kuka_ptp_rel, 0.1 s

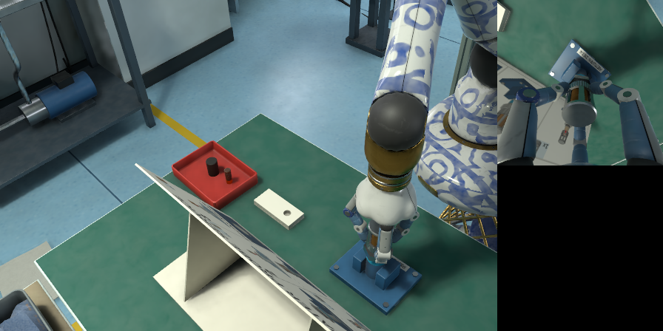R joints 12 29 47 102 -24 60 -72, 471 179 951, 0 0 -100, -43 90 0, 33, tips 0 -26 145, 22 12 145, -20 11 146. Torso joints 492. Camera 823 553 1616, -26 -67 -69, -89 44 -10

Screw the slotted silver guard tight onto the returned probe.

PTP_REL {A1 -2.17, A2 -0.75, A3 -3.06, A4 -0.04, A5 1.74, A6 -0.51, A7 11.33}
GRIP(18.4)
